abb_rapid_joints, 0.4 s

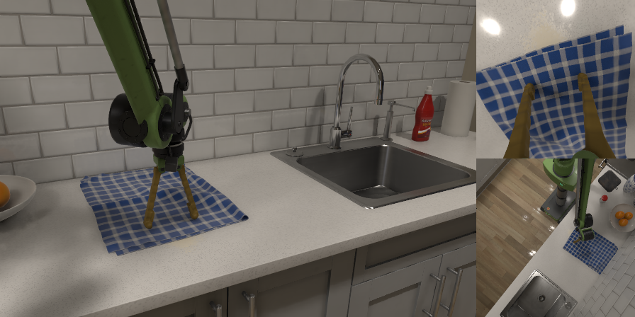R joints -51 39 147 -1 90 -39, 467 517 925, 0 0 -100, -100 0 0, 94. Torso joints 359. Camera 251 -263 1352, 42 85 -33, 90 -44 1
MoveAbsJ [-51.0,39.1,147.0,-0.7,89.5,-39.1], vmax, fine, tool0;
g_MoveTo 93.5;
Set_torso [359.4];

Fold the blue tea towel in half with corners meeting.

MoveAbsJ [-49.3,39.1,147.3,-0.7,89.5,-40.9], vmax, fine, tool0;
